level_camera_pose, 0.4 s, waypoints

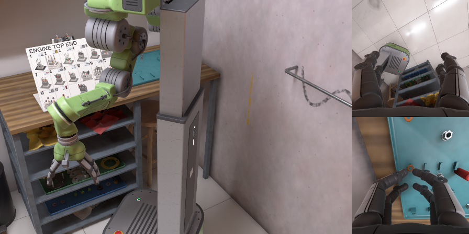R 68 940 2140, 0 100 0, -86 0 -51, 8, tips 18 -12 147, 18 12 147, -18 13 146, -18 -13 146. L -312 857 954, 0 100 0, -100 0 -5, 126, tips 18 74 147, 18 -74 147, -18 -74 147, -18 74 147. Base. Camera 1782, 1 54 84, 100 -2 0
R517735785500600500414500449008t500500500i500500500m500500500r500500500 L422714489500600500400500495126t500500500i500500500m500500500r500500500 B500500500

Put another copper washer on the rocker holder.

R517739785
